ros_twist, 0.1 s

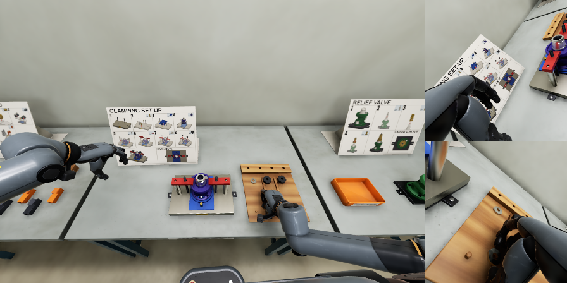R 372 -252 0, 0 -1 -100, 99 -14 0, 21, tips 17 20 108, 26 72 109, 6 44 75, -13 40 67. L 459 321 223, 0 0 -100, -85 53 0, 57, tips 17 -10 124, 27 -84 125, 6 -84 125, -13 -40 67. Base. Head -4 47. Camera 130 -5 689, 68 -4 -73, -6 -100 0

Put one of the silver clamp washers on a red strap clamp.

right_twist: {linear: {x: 0.000, y: 0.000, z: 0.000}, angular: {x: 0.00, y: 0.00, z: 0.00}}
right_gripper: {position: 0.016}
right_thumb: {thumb_x: 0.000, thumb_y: 0.026, thumb_z: 0.000}
right_index: {index_x: -0.004, index_y: -0.026, index_z: 0.000}
right_middle: {middle_x: 0.000, middle_y: 0.000, middle_z: 0.000}
right_ring: {ring_x: 0.000, ring_y: 0.000, ring_z: 0.000}
left_twist: {linear: {x: 0.000, y: 0.000, z: 0.000}, angular: {x: 0.00, y: 0.00, z: 0.00}}
left_gripper: {position: 0.057}
left_thumb: {thumb_x: 0.000, thumb_y: 0.000, thumb_z: 0.000}
left_index: {index_x: 0.000, index_y: 0.000, index_z: 0.000}
left_middle: {middle_x: 0.000, middle_y: 0.000, middle_z: 0.000}
left_ring: {ring_x: 0.000, ring_y: 0.000, ring_z: 0.000}
cmd_vel: {linear: {x: 0.000, y: 0.000}, angular: {z: 0.00}}
head: {pan: 0.00, tilt: 0.00}
